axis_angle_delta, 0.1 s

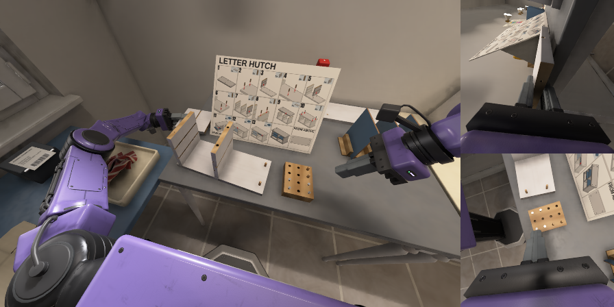R 379 -200 166, 5 47 -88, 99 -13 -1, 0. L 628 359 16, 33 -95 -1, 0 1 -100, 19. Base. Head 14 52. Camera 123 19 485, 60 15 -79, 24 -97 0

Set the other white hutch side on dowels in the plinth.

right position: 0.0 0.0 0.0
left position: -0.1 0.4 0.8; rotation: -0.89 -0.46 -0.04 0.3; gripper: 0.0
base: 0.0 0.0 0.0
